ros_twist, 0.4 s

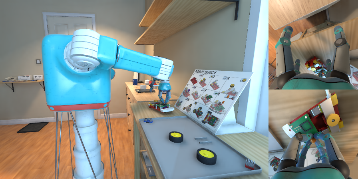R 498 47 872, 0 0 -100, 89 45 0, 8, tips 0 -10 122, 10 0 122, 0 11 123, -11 0 122. L 551 258 913, 0 0 -100, 96 27 0, 126, tips 0 73 123, 72 0 123, 0 -73 123, -72 0 123. Base. Camera 63 -761 1111, 27 95 -17, 96 -27 -1

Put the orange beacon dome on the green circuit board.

right_twist: {linear: {x: 0.000, y: 0.000, z: -0.011}, angular: {x: 0.00, y: 0.00, z: 0.00}}
right_gripper: {position: 0.000}
right_thumb: {thumb_x: 0.000, thumb_y: 0.000, thumb_z: 0.000}
right_index: {index_x: 0.000, index_y: 0.000, index_z: 0.000}
right_middle: {middle_x: 0.000, middle_y: 0.000, middle_z: 0.000}
right_ring: {ring_x: 0.000, ring_y: 0.000, ring_z: 0.000}
left_twist: {linear: {x: 0.000, y: 0.000, z: 0.000}, angular: {x: 0.00, y: 0.00, z: 0.00}}
left_gripper: {position: 0.126}
left_thumb: {thumb_x: 0.000, thumb_y: 0.000, thumb_z: 0.000}
left_index: {index_x: 0.000, index_y: 0.000, index_z: 0.000}
left_middle: {middle_x: 0.000, middle_y: 0.000, middle_z: 0.000}
left_ring: {ring_x: 0.000, ring_y: 0.000, ring_z: 0.000}
cmd_vel: {linear: {x: 0.000, y: 0.000}, angular: {z: 0.000}}
